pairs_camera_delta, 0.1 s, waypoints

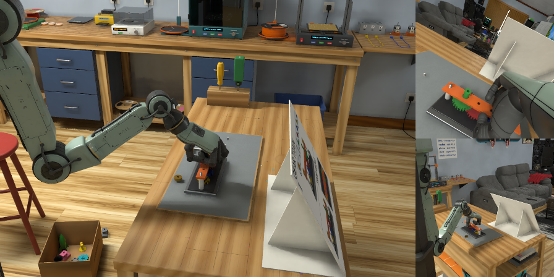R -3 79 1296, 5 79 61, 98 7 -18, 20, tips 23 29 129, 23 83 130, 8 53 88, -13 49 78. Base. Camera 740, 1 -88 -47

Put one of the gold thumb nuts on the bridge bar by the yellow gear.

position x=+0 y=-2 z=-1 rotation rx=-0.5 ry=-0.2 rz=+0.4 grip=+1 thumb thumb_x=+0 thumb_y=+0 thumb_z=+0 index index_x=+0 index_y=+0 index_z=+0 middle middle_x=+0 middle_y=+0 middle_z=+1 ring ring_x=+0 ring_y=+0 ring_z=+2 | base forward=+0 left=+0 turn_left=+0.0
